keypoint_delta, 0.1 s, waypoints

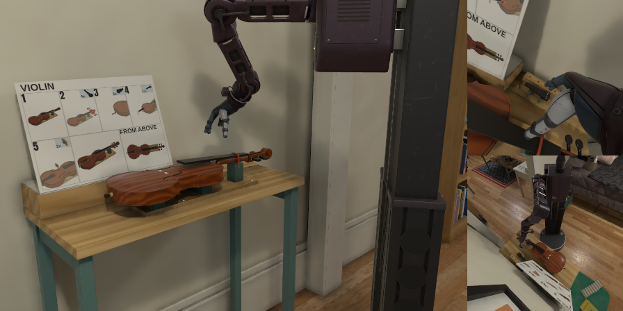R -59 276 1399, -21 97 -16, -60 0 80, 81, tips 13 -10 103, 20 89 104, 5 90 105, -9 34 56, -18 32 50. Base. Camera 1248, 0 24 97, 100 1 0

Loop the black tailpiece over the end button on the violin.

R497500498503501501503502501t500500500i500500500m500500500r500500500l499500500 B492492492
